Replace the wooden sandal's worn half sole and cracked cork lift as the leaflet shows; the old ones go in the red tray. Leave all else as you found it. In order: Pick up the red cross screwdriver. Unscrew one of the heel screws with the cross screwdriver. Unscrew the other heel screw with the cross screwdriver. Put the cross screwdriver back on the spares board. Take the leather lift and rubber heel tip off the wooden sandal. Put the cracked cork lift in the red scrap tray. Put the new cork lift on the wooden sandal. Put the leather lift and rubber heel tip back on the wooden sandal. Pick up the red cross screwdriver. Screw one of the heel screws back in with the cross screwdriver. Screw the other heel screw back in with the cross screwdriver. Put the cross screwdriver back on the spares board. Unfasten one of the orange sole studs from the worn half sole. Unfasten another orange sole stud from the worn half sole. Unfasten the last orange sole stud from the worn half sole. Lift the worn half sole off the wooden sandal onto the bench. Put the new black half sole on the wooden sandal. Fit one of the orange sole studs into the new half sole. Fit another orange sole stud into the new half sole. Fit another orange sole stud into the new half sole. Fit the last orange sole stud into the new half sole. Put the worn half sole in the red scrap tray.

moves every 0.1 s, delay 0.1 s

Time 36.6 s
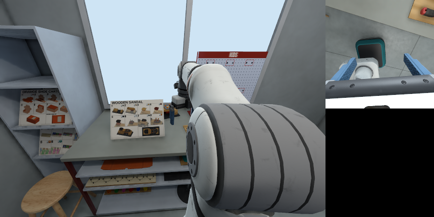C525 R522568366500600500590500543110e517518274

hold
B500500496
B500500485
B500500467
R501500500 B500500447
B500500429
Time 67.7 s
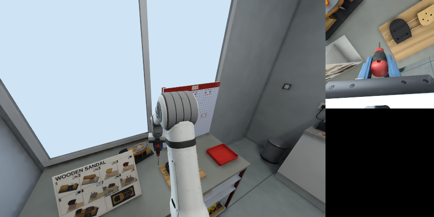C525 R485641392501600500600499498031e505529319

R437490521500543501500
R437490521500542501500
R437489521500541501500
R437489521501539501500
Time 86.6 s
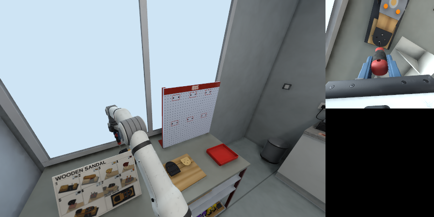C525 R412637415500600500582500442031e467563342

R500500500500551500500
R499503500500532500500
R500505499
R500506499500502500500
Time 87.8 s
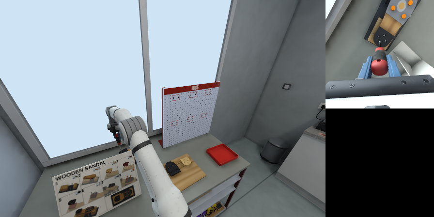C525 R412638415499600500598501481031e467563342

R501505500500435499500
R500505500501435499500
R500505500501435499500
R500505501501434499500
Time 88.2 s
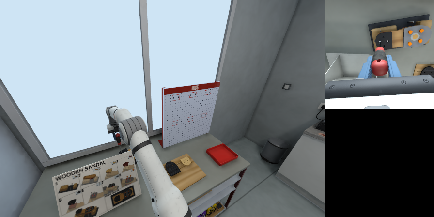C525 R412638415499600500576501565031e467563342

R500505501500434499500
R500505501501434499500
R500505501501435499500
R500505501501435499500
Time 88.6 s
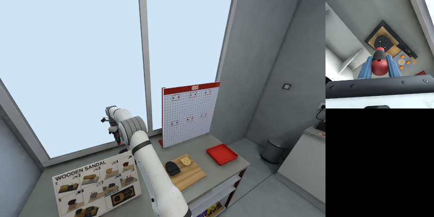C525 R412638415500600500496500600031e466563342

R500505501501434499500
R500505501501434500500
R500505501501434500500
R500505501500435500500
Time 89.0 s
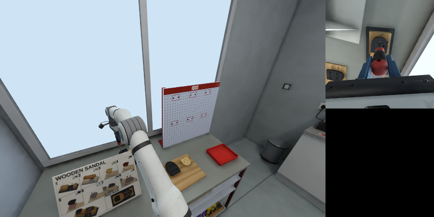C525 R412638415500600500419500559031e466563342

R500506501500435500500
R500505501500439500500
R500505500501446500500
R499501500500467500500
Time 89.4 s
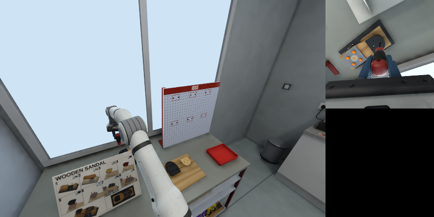C525 R412638415500600500402500478031e467563342

R499497500500492500500
R499496500500520500500
R500496500500540500500
R501497500500554500500
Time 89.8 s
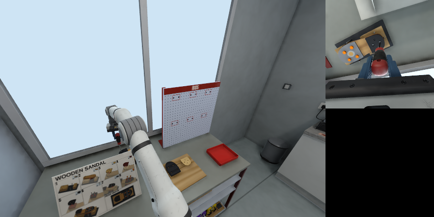C525 R412637415500600500402500478031e467563341

R500499500500560500500
R500500500500563500500
R500499499500564500500
R501499500500565500500
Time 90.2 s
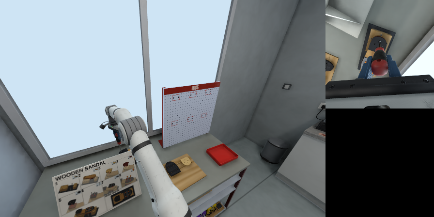C525 R412637415500600500418500557031e467563341

R501500500500565500500
R500500500500564500500
R500500499500564500500
R500500499500564500500
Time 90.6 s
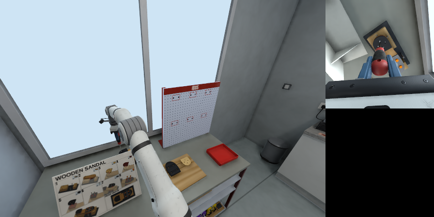C525 R412637415501600500494500600031e467563341

R500499499500565500500
R500499500500565500500
R500500500500564501500
R500500500500564501500
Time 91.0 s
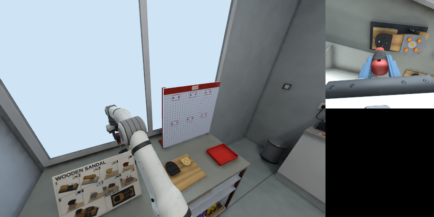C525 R412637415501600500574499567031e467563341

R501499500500565500500
R500499500500565500500
R500500500500564500500
R500499499500564501500
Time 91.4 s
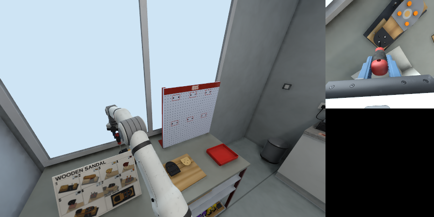C525 R412637415501600500599499483031e467563342

R500499499500564501500
R500499500500559500500
R500500500500551500500
R500503500500532500500
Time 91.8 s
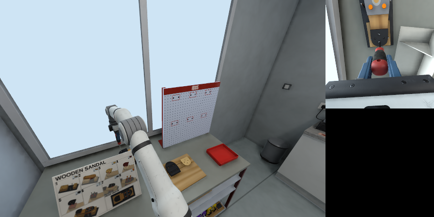C525 R412637415500600500553500415031e467563342

R501505499
R501506500500502500500
R501505500
R500505500
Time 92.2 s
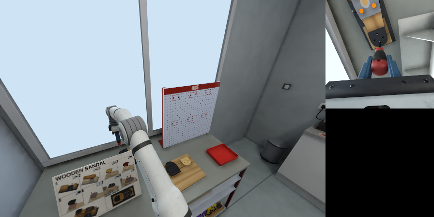C525 R412638415499600500535500406031e467563342

hold
hold
R500501500
R501498500
R501497499
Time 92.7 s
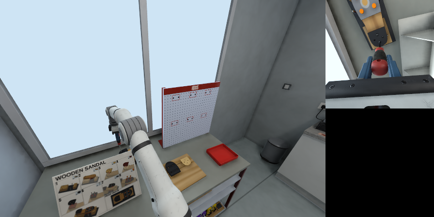C525 R412638415499600500535500406031e467563342

hold
R501500499
R500503500
R500506500
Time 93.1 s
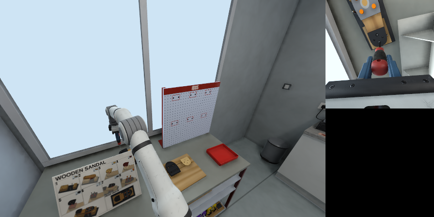C525 R412638415500600500535500406031e467562341

R500505499
hold
hold
hold
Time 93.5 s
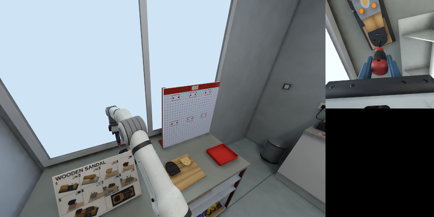C525 R412638415499600501535501406031e467563342

R501501499
R501497499499501499500
R501492500499503499500
R501488499499505499500
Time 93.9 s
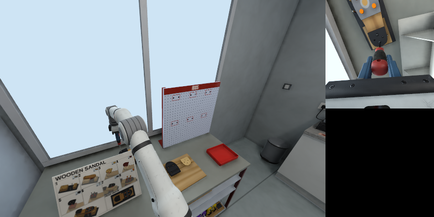C525 R412638415500600500534500406031e467562341

R502487500500508500500
R502489500500510500500
R502490501501510500500
R502492500501510500500
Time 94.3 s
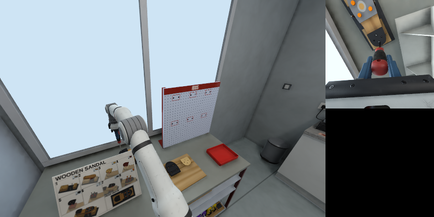C525 R413633415500600500523499403031e467562341

R502494500500509501500
R502496500500507501500
R501498500500504500500
hold
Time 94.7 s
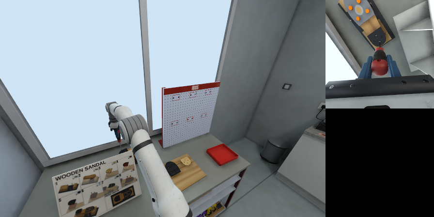C525 R413631415499600500512500401031e468560340

hold
hold
R500503500500496500500
R499506500500491500500
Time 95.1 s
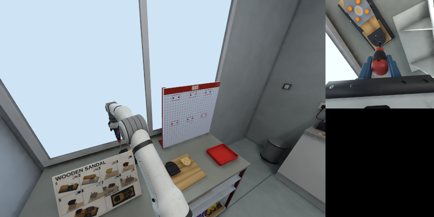C525 R413631415500600500512500401031e468561340

R498511500500486500500
R497512500500483500500
R497511499500485500500
R498507499500490500500
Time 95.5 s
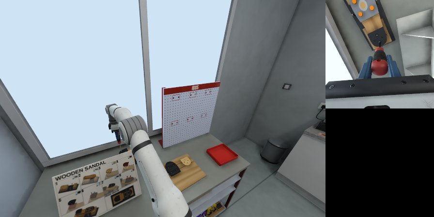C525 R412636415500600500532500405031e467562341

R500505500500495501500
R500504500
R500505500
R500504500
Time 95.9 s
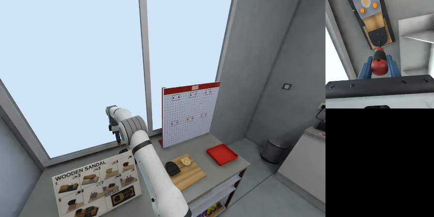C525 R412638415499600500538500407031e467562341

R500503500
hold
hold
R500503500501480500500
R500503499501459500500
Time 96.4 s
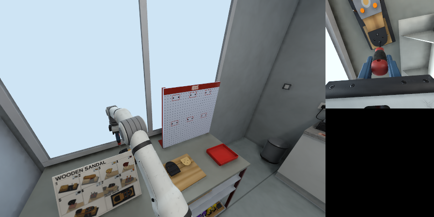C525 R412638415499600500538500407031e467563342

R500503500500444500500
R500503500500439499500
R500503500500436499500
R500503500501435500500
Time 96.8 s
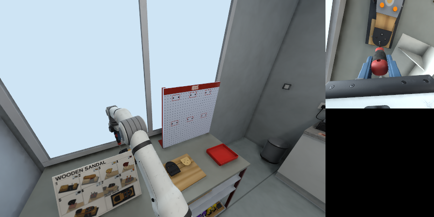C525 R412638415499600500587501451031e467563342

R501503500500435500500
R500503500500435500500
R500503500500435499500
R500503500500435499500
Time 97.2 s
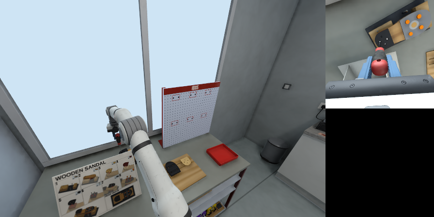C525 R412638415499600499593501538031e467563342

R500503500500435500500
R501503500500435500500
R500503500500435500500
R500503500500435500500
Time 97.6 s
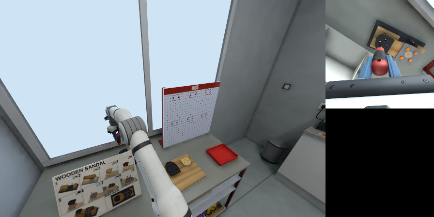C525 R412638415500600499528501596031e467563342

R500503500500435500500
R500503500501435500500
R500503500501435500500
R500503500500435499500
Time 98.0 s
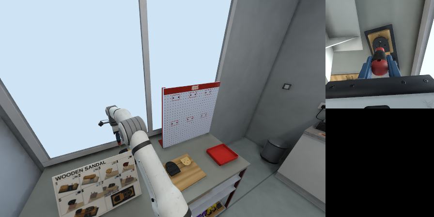C525 R412638415500600500442500582031e467563342

R500503500500435499500
R500503500500436500500
R500503500500440500500
R500502500500448500500
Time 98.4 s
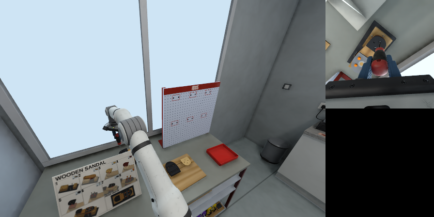C525 R412638415500600500400500506031e467563342

R500498500500469500500
R500494500500493500500
R500493500500520500500
R500495500500540500500
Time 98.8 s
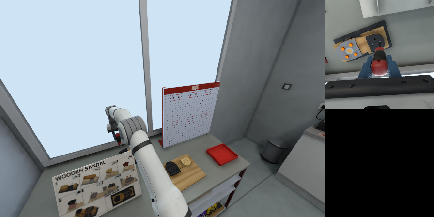C525 R412637415500600500408500462031e467562341

R500499499500554500500
R500500500500560500500
R500500499500563500500
R501499499500563500500
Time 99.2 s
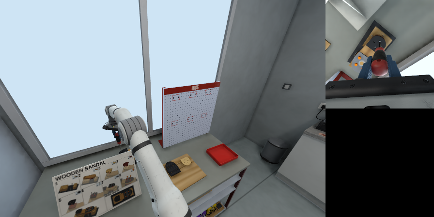C525 R412636415501600500404500528031e467562341

R501499499500559500500
R500499500500552500500
R500502500499532500500
R500506500499513500500
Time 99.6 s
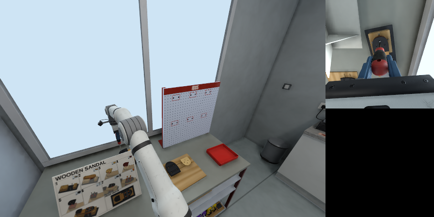C525 R412636415501600500454500589031e467563341

R500507500
R500505500
hold
hold
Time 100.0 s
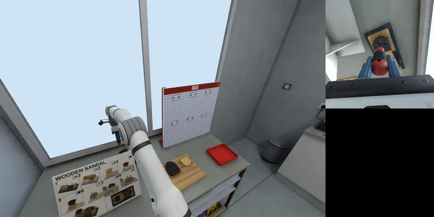C525 R412638415501600499465501594031e466564342

R500503500500479500500
R500503500500458500500
R500503500501443500500
R500503500501438500500
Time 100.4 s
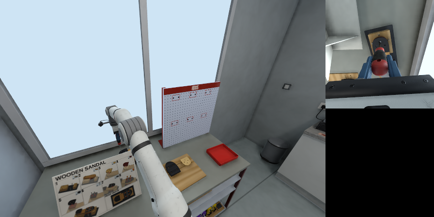C525 R412638415501600499442501581031e466564342

R500503500500435500500
R500503500500435500500
R500503500500438500500
R500502500500446500500
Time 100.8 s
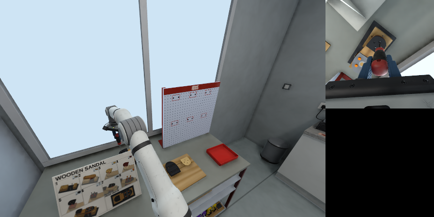C525 R412638415500600500400500508031e467563342

R500498500500468500500
R500494500500492500500
R500493500500519500500
R500495500500540500500
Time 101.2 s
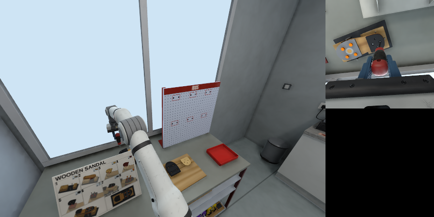C525 R412637415500600500408500462031e467562341

R500499500500554500500
R500500500500561500500
R501499499500564500500
R500499499500564500500
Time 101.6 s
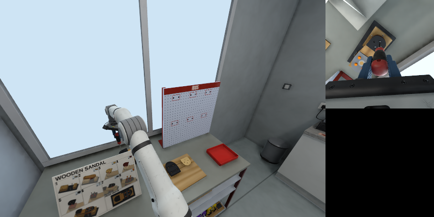C525 R412636415501600500404500528031e467562341

R500499499500564500500
R500499500500564500500
R500500500499564500500
R500500500499564500500
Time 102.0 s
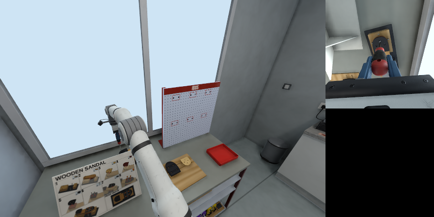C525 R412636415501600500461500592031e467563341

R500500500500565500500
R500499499500565500500
R500499499500564500500
R501499500500564500500
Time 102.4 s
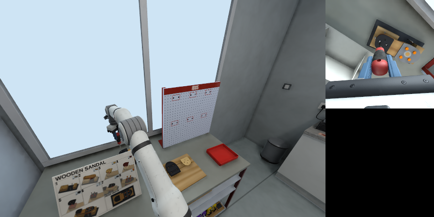C525 R412636415500600499548500588031e467563342

R501500500500565500500
R500499500500565501500
R500499500500564501500
R500499500500564500500
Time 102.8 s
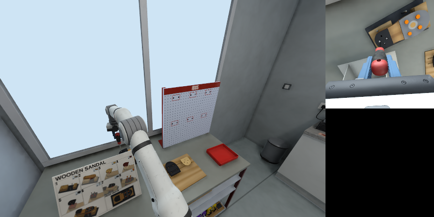C525 R412636415500600499599500517031e467563341

R500500500500565500500
R500500500500564500500
R500499499500559500500
R500499500500551500500
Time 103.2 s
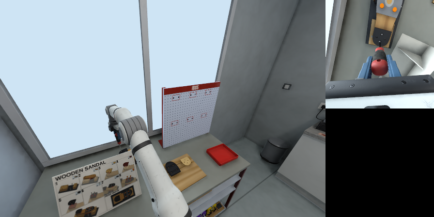C525 R412636415499600500575500434031e467562341

R500502500500532500500
R500505500
R501506500
R500505499
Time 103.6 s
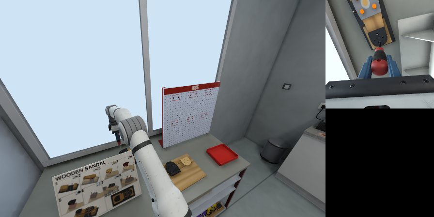C525 R412637415500600500535500406031e467563341

R501503499500500500500
hold
hold
R500503500500479500500
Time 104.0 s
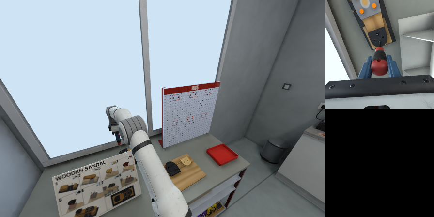C525 R412638415499600501535501406031e467562341

R500503500500458500500
R500503500500443499500
R500503500500438499500
R500503500500435500500
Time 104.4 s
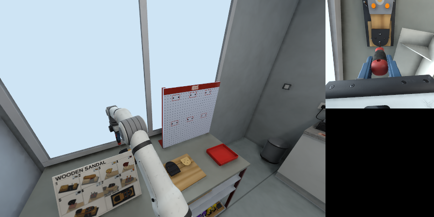C525 R412638415499600500573501432031e467562342

R500502500500434500500
R500502500500435500500
R500502500501435499500
R500502500501435500500
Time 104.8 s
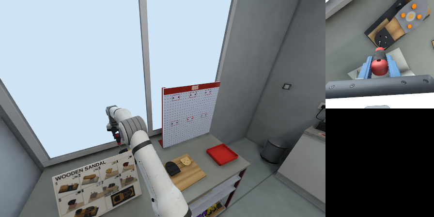C525 R412638415499600499599501515031e467563342

R501502500500434500500
R501502500500434499500
R500502500500434499500
R500502500501435499500
